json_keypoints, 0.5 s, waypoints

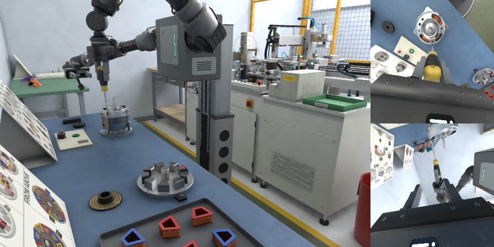R 506 -152 240, -17 98 -6, -98 -17 0, 55. L 446 70 255, 0 0 -100, -50 86 0, 33. Base. Camera 596 1175 390, -40 -87 -30, -91 42 -1
{"right": {"points": [526.6, -269.9, 247.5, 543.0, -145.4, 239.8, 468.8, -158.4, 239.9]}, "left": {"points": [445.8, 70.0, 374.7, 432.5, 92.3, 254.6, 459.0, 46.9, 254.8]}, "base": [0.0, 0.0, 0.000]}

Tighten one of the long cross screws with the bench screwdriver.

{"right": {"points": [525.7, -270.1, 246.7, 542.7, -145.7, 239.7, 468.5, -158.3, 239.2]}, "left": {"points": [444.7, 68.0, 375.7, 435.0, 65.8, 255.7, 454.9, 69.4, 255.7]}}
